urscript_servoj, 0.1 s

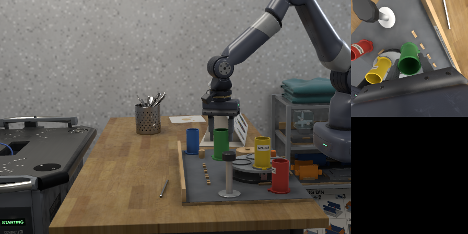R joints -13 43 85 0 52 -55, 522 103 158, 0 0 -100, 93 -37 0, 49. Torso joints 520. Base. Camera 752 1704 534, -5 -98 -19, -100 6 -3
servoj([-0.2192, 0.7497, 1.4823, -0.0022, 0.9131, -0.9666])
rq_move(140)
set_torso([0.520])
set_base([0.000, 0.000, 0.0000])

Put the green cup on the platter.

servoj([-0.2115, 0.7243, 1.5257, -0.0035, 0.8958, -1.0869])
rq_move(154)
